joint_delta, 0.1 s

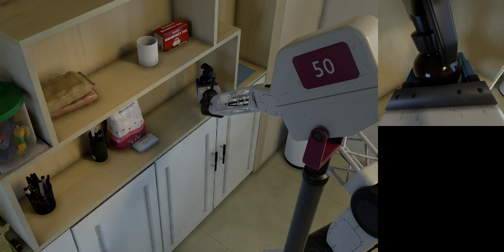R joints -24 -15 81 63 -153 43 -21, 896 331 134, 99 11 0, 11 -99 0, 62. Camera -655 506 1222, 75 -5 -66, -7 -100 -1

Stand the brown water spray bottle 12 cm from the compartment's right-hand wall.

R509545493450492486502490
